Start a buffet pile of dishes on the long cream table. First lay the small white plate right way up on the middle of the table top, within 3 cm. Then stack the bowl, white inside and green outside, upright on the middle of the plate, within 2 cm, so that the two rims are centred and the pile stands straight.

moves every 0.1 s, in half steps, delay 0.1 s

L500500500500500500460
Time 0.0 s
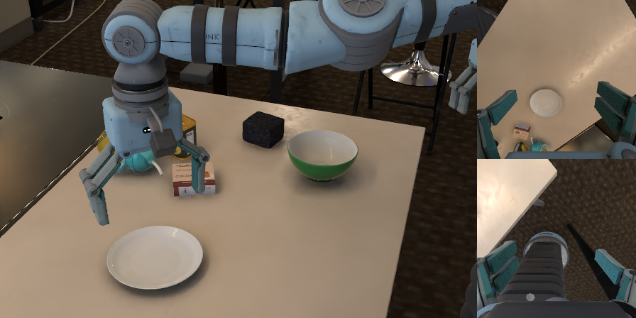C532 R632663557500600500590501544120e664611507 L473626415500600500410500457120e533566416

L496514515498502504460
L488536538491506509460
L486558556486510515460
L489570567485512520460
L497582571486514522460
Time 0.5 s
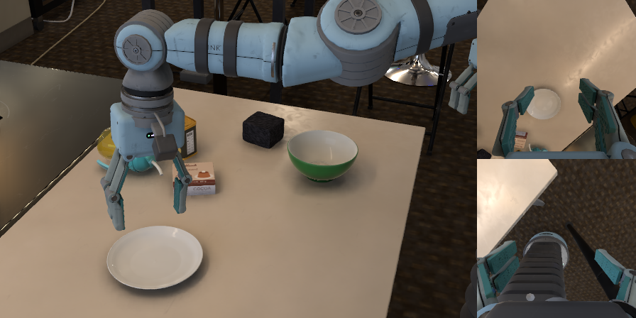C532 R632663557500600500590500544120e664611507 L471637425490599491408488463059e535575418

L506584570489518525460
L512582565491520529500
L517580559494520529500
L521578557496520530500
L525574556498520531500
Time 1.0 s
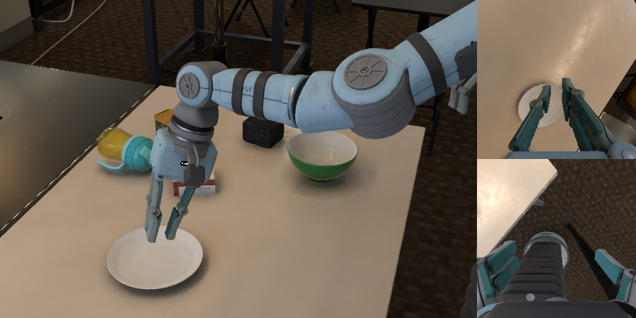C532 R632663557500600500590500544120e664611507 L474658441465593486409463480019e543592418

L528566554500520534500
L533560550503518535500
L538556549504518534500
L540548545504518534500
L544546545504520534500
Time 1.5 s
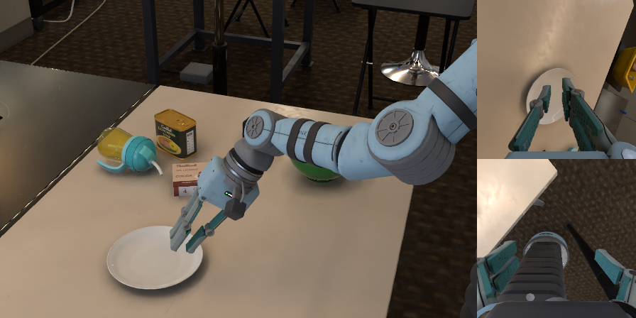C532 R632663557500600499590500544120e664611507 L481673453440580493421440493019e554605417

L547542542502520533500
L549538538501518529500
L549534534499518523500
L535524524500512514500
L516512513500506507500
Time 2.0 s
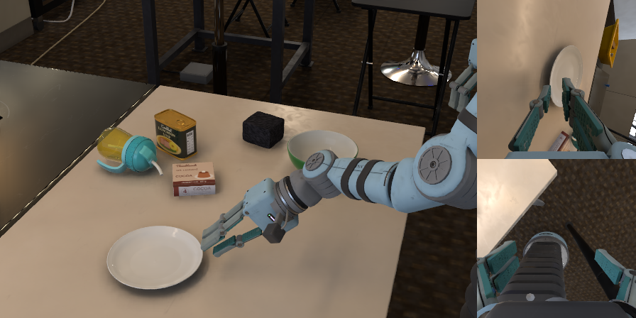C532 R632663557500600500590500544120e664611507 L493683463422563504437422504019e571617420

hold
hold
L496502498
L483520497
L469536498
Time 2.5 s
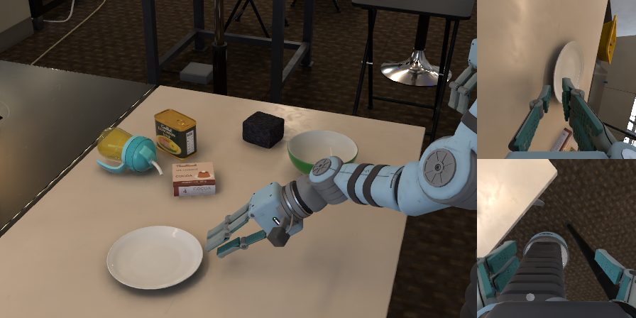C532 R632663557500600500590500544120e664611507 L493684464421561506439421505019e573619421

L464534501
L465524503
L471512501
L477504502
L486500500
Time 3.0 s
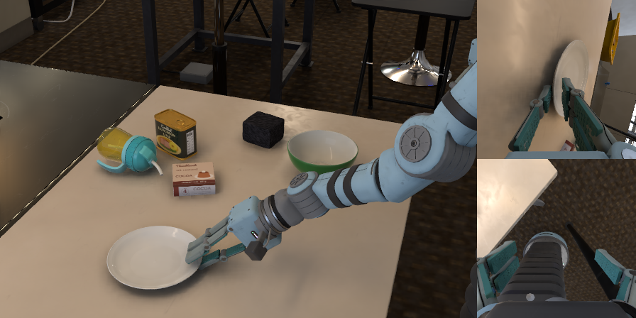C532 R632663557500600500590500544120e664611507 L485691464421561506439421505018e568617433

hold
hold
hold
L499502498500500500481
hold
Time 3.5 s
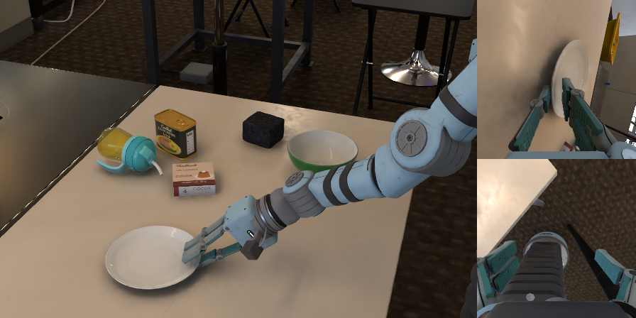C532 R632663557500600500590501544120e664611507 L484690464421561506439421505019e566616436

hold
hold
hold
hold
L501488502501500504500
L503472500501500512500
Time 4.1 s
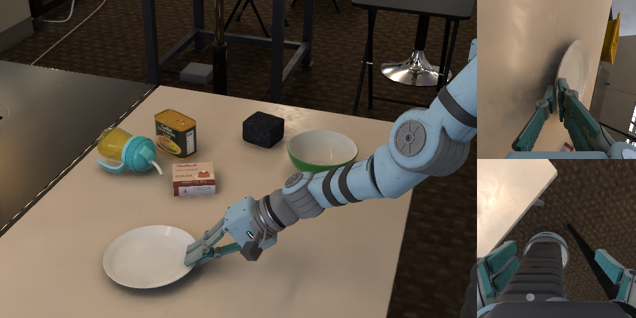C532 R632663557500600500590500544120e664611507 L483691464421561506439421505005e566616436

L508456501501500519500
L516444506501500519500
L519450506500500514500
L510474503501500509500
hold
